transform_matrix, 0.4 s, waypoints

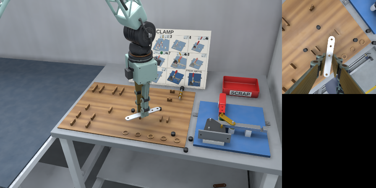R 366 -620 89, 1 2 -100, -99 -15 -1, 24. Base. Camera -472 -406 744, 81 -20 -55, -28 -96 -6
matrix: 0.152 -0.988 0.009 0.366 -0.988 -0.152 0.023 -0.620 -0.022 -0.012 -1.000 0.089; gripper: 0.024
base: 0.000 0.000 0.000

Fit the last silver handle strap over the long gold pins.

matrix: 0.556 -0.831 -0.001 0.311 -0.831 -0.556 -0.001 -0.759 0.000 0.002 -1.000 0.101; gripper: 0.000
